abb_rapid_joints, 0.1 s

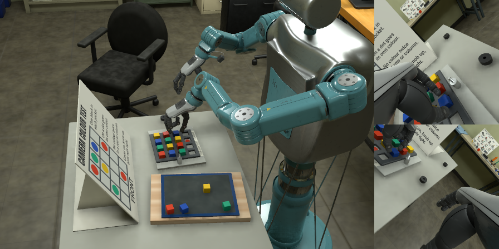R joints -3 51 11 144 44 -93 34, 353 -323 78, -11 0 -99, 99 0 -11, 96, tips 15 -12 123, 21 106 124, 4 106 125. L joints 79 -5 -91 84 35 -86 88, 480 -114 42, 0 0 -100, -100 7 0, 15, tips 15 -27 124, 16 -69 126, 7 -45 63. Torso joints 301. Base. Camera 837 1112 1024, -25 -76 -60, -95 30 2
T_ROB_R: MoveAbsJ [-3.2,51.5,10.5,143.9,44.4,-93.2,34.5], vmax, fine, tool0;
T_ROB_R: g_MoveTo 96.0;
T_ROB_R: Set_thumb [15.0,-12.0,123.1];
T_ROB_R: Set_index [21.2,105.7,124.2];
T_ROB_R: Set_middle [4.0,106.3,125.3];
T_ROB_L: MoveAbsJ [78.9,-5.0,-91.5,84.4,34.8,-86.4,87.8], vmax, fine, tool0;
T_ROB_L: g_MoveTo 14.8;
T_ROB_L: Set_thumb [14.5,-26.8,123.8];
T_ROB_L: Set_index [15.9,-68.6,125.6];
T_ROB_L: Set_middle [6.7,-44.6,62.8];
Set_torso [300.6];
Set_base [0.0,0.0,0.0];

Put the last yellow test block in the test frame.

T_ROB_R: Set_index [21.2,105.6,124.3];
T_ROB_L: MoveAbsJ [80.3,-4.4,-89.9,86.2,36.0,-88.2,87.1], vmax, fine, tool0;
T_ROB_L: g_MoveTo 13.7;
T_ROB_L: Set_thumb [14.7,-26.3,123.8];
T_ROB_L: Set_index [15.9,-67.2,125.6];
T_ROB_L: Set_middle [6.7,-43.6,65.8];
Set_base [0.0,0.2,0.0];
